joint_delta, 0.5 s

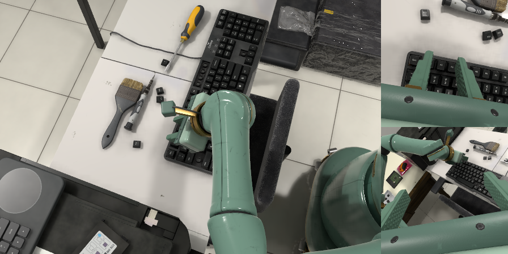R joints 128 45 -24 126 -109 116 17, 403 -134 393, 50 69 -52, 71 -67 -21, 110. L joints 133 31 -107 109 -133 82 58, 652 108 61, 54 -4 -84, -3 -100 2, 34. Torso joints 83. Camera 512 395 851, 13 -35 -93, -95 -30 -2

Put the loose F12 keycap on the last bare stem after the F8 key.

R496501501502500499500500 L489529495452502454443500 T501
